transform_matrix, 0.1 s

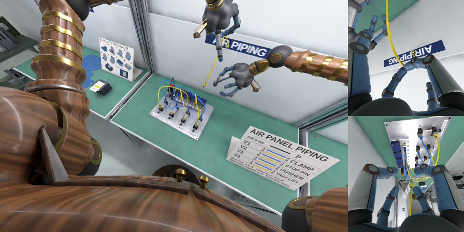R 681 -130 344, 15 52 -84, -44 80 42, 69, tips 0 -44 179, 44 0 179, 0 45 179, -44 0 179. L 775 -59 573, 49 -40 -77, 13 91 -39, 0, tips 0 8 163, 116 0 177, -1 -9 163, -115 0 177. Base. Camera 103 16 872, 49 13 -86, 25 -97 0
right matrix: -0.887 -0.438 0.149 0.681 -0.305 0.796 0.522 -0.130 -0.348 0.417 -0.840 0.344; gripper: 0.069; thumb: 0.000 -0.044 0.179; index: 0.044 0.000 0.179; middle: 0.000 0.045 0.179; ring: -0.044 0.000 0.179
left matrix: -0.860 0.127 0.494 0.775 -0.095 0.912 -0.399 -0.059 -0.501 -0.391 -0.772 0.573; gripper: 0.000; thumb: 0.000 0.008 0.163; index: 0.116 0.000 0.177; middle: -0.001 -0.009 0.163; ring: -0.115 0.000 0.177
base: 0.000 0.000 0.000

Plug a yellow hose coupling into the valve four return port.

right matrix: -0.887 -0.438 0.149 0.681 -0.305 0.796 0.522 -0.130 -0.347 0.417 -0.840 0.344; ring: -0.045 0.000 0.179
left matrix: -0.860 0.126 0.494 0.775 -0.096 0.912 -0.399 -0.059 -0.501 -0.391 -0.772 0.573; thumb: 0.000 -0.010 0.147; middle: 0.000 0.018 0.138; ring: -0.115 0.000 0.178
